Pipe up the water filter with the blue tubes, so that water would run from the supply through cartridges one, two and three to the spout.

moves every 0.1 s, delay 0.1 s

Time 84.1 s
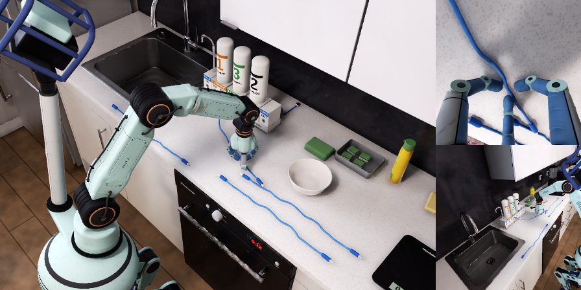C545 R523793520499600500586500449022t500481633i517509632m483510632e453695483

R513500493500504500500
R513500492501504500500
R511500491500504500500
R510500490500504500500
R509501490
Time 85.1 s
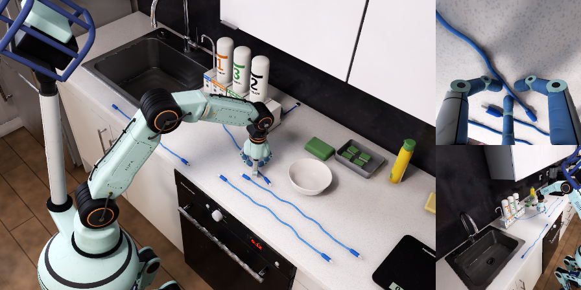C545 R533793512500600500580500440022t500481633i517509632m483510632e458698481

R500500500
hold
hold
R501500499
R502500498500499500500
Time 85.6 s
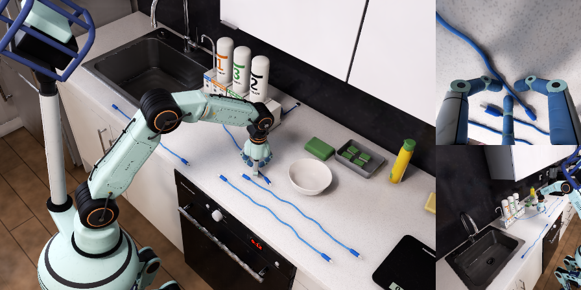C545 R533793512500600500580500440022t500481633i517509632m483510632e458698481

R503500496500498500500
R504500495500498500500
R505500494500497500500
R505501494500497500500
R504501494500497500500
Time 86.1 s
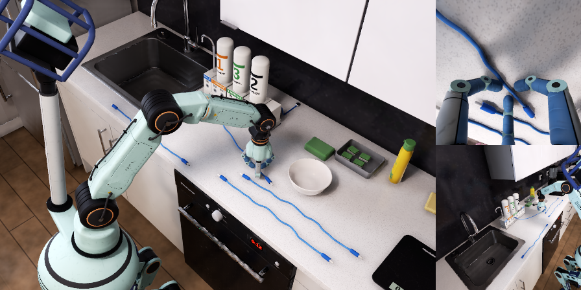C545 R535793509500600500582500443022t500481633i517509632m483510632e460699480

R504500495
R503501496500499500500
R501502497
hold
hold
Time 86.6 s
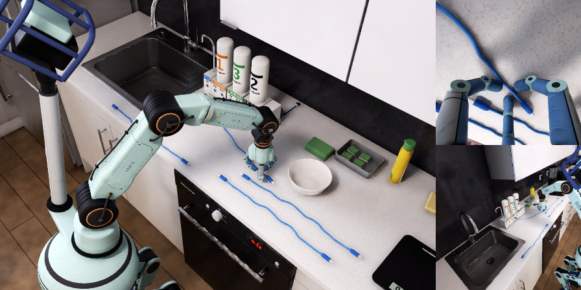C545 R537794507500600500584500445022t500481633i517509632m483510632e460699480

hold
hold
Rt500505500i496498500m504498500
hold
R500501500i496498500m504498500
Rt500504500i496498500m504498500
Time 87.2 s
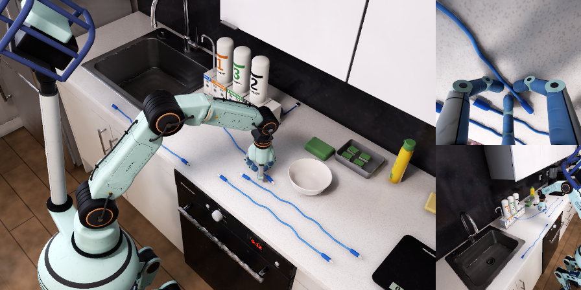C545 R537794507500600500584500445015t500485633i514508632m486508632e460699480

Rt500504500i496498500m504498500
Rt500504500i496498500m504498500
Rt500504500i496497500m504497500
Rt500505500i495497500m504497500
Rt500501499i495496499m505497499
